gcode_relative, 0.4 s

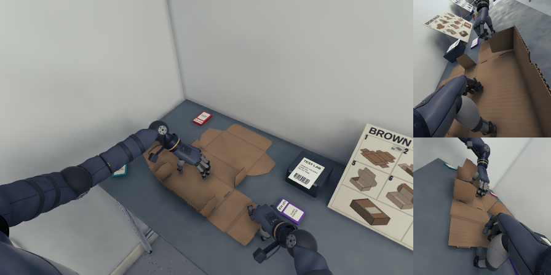R 510 -166 856, 13 27 -95, 61 74 30, 18, tips 15 23 109, 17 67 108, 6 44 74, -9 40 66, -21 39 59. L 604 121 866, 2 -1 -100, -19 98 -1, 83, tips 16 4 124, 21 -94 126, 4 -95 125, -13 -97 121, -27 -96 107. Base. Camera 111 -276 1655, 61 39 -69, 47 -88 -9

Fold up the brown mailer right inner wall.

T1 G91 G1 X0.7 Y1.5 Z11.3 A11.1 B-2.7 C-0.4 S0.2
T1 M100 (thumb) 0.7 2.5 -2.5
T2 G91 G1 X0.0 Y0.0 Z0.0 A0.0 B0.0 C0.0 S81.6
